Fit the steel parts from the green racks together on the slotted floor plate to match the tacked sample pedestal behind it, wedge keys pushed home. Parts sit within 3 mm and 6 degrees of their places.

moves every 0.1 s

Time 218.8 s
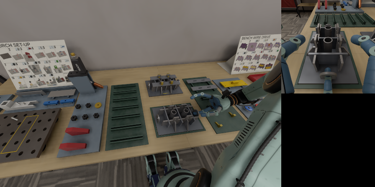C550 R577610316405527487502548588105t500440646i552530646m447530646e589530287

R502501500m501500500
R501502500
hold
hold
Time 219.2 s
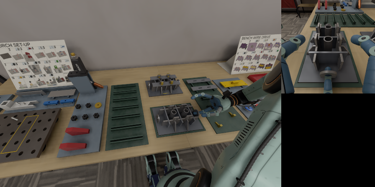C550 R578610316405527487502548588103t500440646i552530646m449529647e590531287

R500501500
Rm498502500
hold
hold
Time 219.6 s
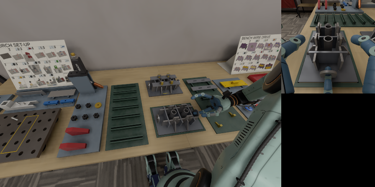C550 R578610316405527487502548588103t500440646i552530646m450529647e590531287

R500499500m497503500
R499498500m496503500
R500499501
R502500501
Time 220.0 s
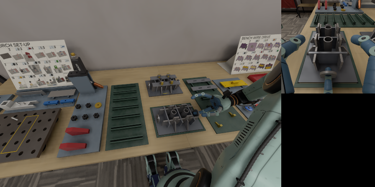C550 R578610316405527487502548588105t500440646i552530646m447531647e590530287

R504500500
R505500500m498501499
R506500501
R506500501
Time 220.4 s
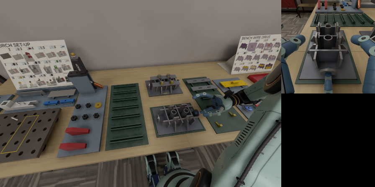C550 R580610317405527487502548588105t500440646i552530646m447531646e591531287

R507500501
R509500501m500499500
R510500501m501499500
R510499501m502499500
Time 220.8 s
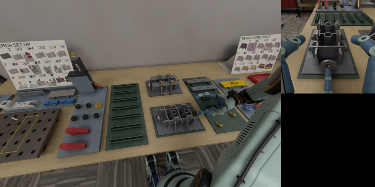C550 R584610317405527487502548588106t500440646i552530646m446531646e593533287

R506499501
hold
hold
R500500500
